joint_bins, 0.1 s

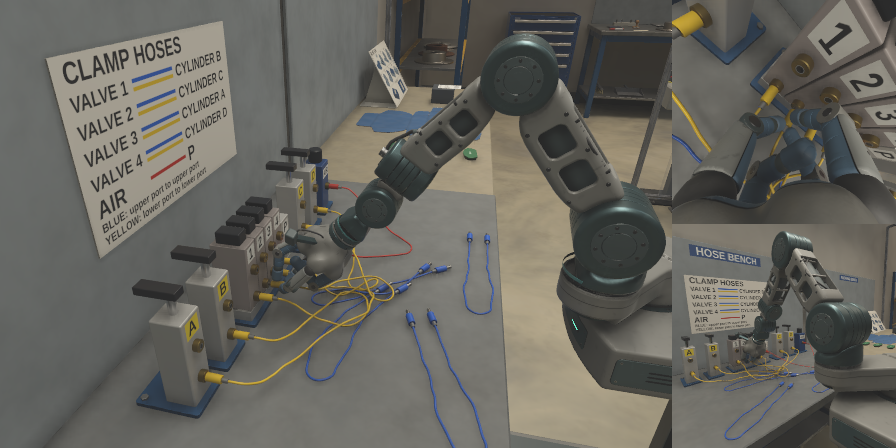R joints -48 54 30 117 -2 -8 87, 692 84 61, 66 -3 -75, -4 -100 0, 3, tips 0 -10 159, 24 0 158, 0 11 158, 23 0 99. Torso joints 576. Base. Camera 407 831 606, 22 -86 -46, -97 -24 -1

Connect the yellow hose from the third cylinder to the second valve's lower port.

128 128 128 128 128 128 128 0 128 128 128 128 128 128 128 128 128 128 128 128 128 128 128 128
